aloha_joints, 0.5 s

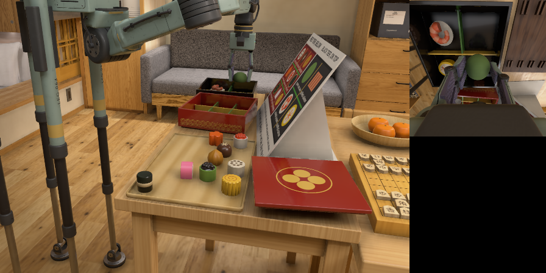R joints 29 109 -83 111 110 -90 -8, 613 216 857, -1 -1 -100, 100 2 -1, 49. Torso joints 556. Base. Camera 751 -1067 1133, -18 91 -37, 98 21 2
[0.508, 1.900, -1.450, 1.944, 1.925, -1.574, -0.132, 0.41, 0.556, 0.000, 0.000, 0.000]

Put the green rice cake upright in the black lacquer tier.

[0.341, 1.862, -1.534, 1.861, 1.862, -1.530, -0.067, 0.41, 0.559, 0.000, 0.000, 0.000]
